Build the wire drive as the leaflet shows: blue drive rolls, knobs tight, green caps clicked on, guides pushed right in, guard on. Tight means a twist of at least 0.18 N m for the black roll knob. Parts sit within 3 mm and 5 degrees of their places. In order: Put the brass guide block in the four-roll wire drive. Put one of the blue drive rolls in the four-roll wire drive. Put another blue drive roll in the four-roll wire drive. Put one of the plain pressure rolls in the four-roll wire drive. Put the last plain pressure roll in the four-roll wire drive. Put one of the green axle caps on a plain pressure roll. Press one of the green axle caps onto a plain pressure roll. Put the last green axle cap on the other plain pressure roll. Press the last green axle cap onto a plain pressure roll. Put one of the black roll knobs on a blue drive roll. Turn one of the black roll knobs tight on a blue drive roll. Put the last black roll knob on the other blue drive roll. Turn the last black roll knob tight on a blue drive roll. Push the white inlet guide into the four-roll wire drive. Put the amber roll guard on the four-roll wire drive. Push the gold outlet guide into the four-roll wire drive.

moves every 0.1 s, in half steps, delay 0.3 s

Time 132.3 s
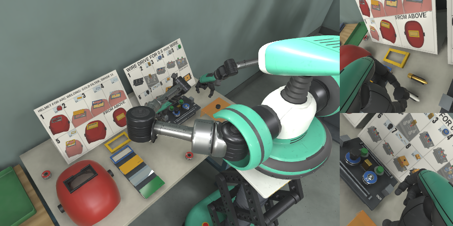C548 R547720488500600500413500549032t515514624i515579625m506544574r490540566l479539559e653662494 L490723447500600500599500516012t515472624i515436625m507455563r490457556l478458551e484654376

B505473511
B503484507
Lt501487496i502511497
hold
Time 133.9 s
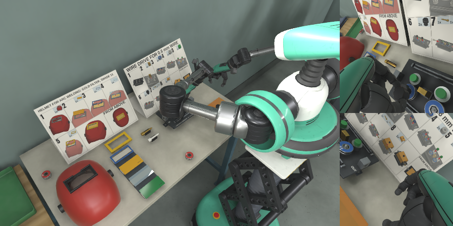C548 R565721506500600500410500544032t515514624i515579625m506544574r490540566l479539559e670661508 L518722475500600500598500522011t514472624i516435625m507455563r490457556l478458551e507657408

hold
hold
hold
hold
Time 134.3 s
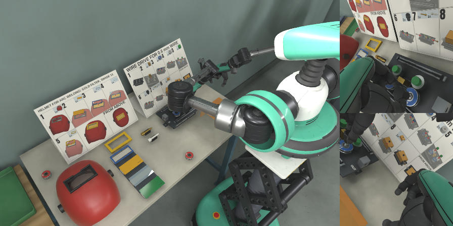C548 R564721506500600500410500544032t515514624i515579625m506544574r490540566l479539559e670661508 L522728480500600500598500522011t514472624i516435625m507455563r490457556l478458551e510660412

L498502500
L496504498
L496508498
L498510498t503487497
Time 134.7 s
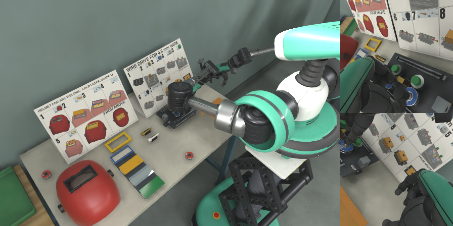C548 R565721506500600500410500544032t515514624i515579625m506544574r490540566l479539559e670661508 L522728480500600500598500522011t514472624i516435625m507455563r490457556l478458551e510660412

L500510500
L500510500
L500510500
L500510498
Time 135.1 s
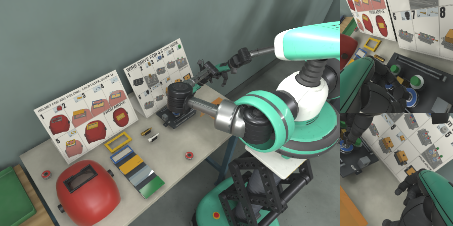C548 R564721506500600500410500544032t515514624i515579625m506544574r490540566l479539559e670661508 L521730480500600500598500522012t515472624i516435625m507455563r490457556l478458551e510661411

L500498498
hold
hold
hold
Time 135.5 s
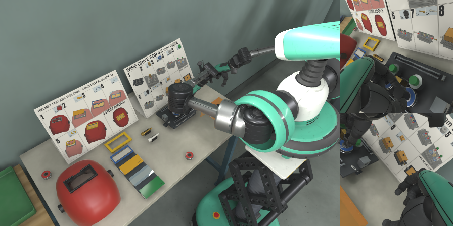C548 R565721506500600500410500544032t515514624i515579625m506544574r490540566l479539559e670661508 L521731480500600500598500522011t516472624i516435625m507455563r490457556l478458551e510662411

hold
hold
hold
L500496500
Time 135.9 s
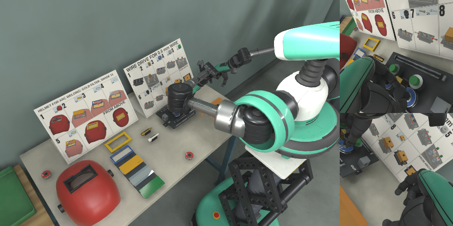C548 R564721506500600500410500544032t515514624i515579625m506544574r490540566l479539559e670661508 L521731480500600500598500522012t516472624i516435625m507455563r490457556l478458551e510662411

L502494500
L502494498
L502500498
L500506498
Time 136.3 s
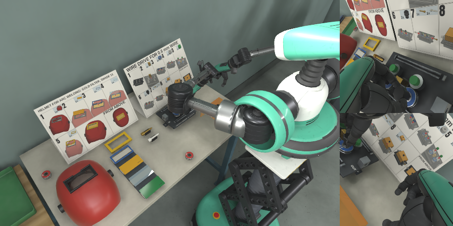C548 R564721506500600500410500544032t515514624i515579625m506544574r490540566l479539559e670661508 L521730480500600500598500522012t516472624i516435625m507455563r490457556l478458551e510661411

L502510500
L500510500
L500508500
hold
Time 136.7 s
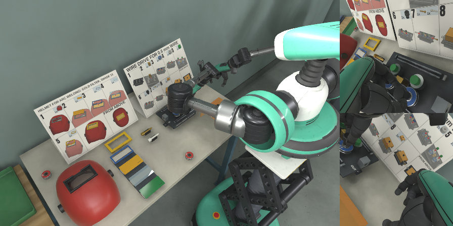C548 R564721506500600500410500544032t515514624i515579625m506544574r490540566l479539559e670661508 L522731479500600500598500522012t516472624i516435625m507455563r490457556l478458551e510662411

hold
L500500500500516500500
L500500500500534500500
L498500500500566500500
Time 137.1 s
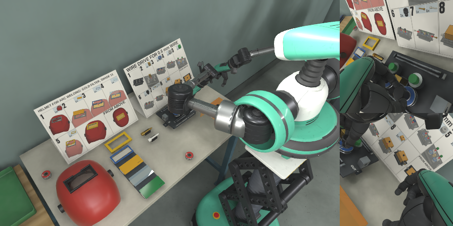C548 R564721506500600500410500544032t515514624i515579625m506544574r490540566l479539559e670661508 L522732479500600500598500522011t515472624i515435625m507455563r490457556l478458551e510663411

L498500500500592500500e460468443
L498500500500606500500
L498500500500610498500t501487497i502513497e461468420
L498500502500610498500
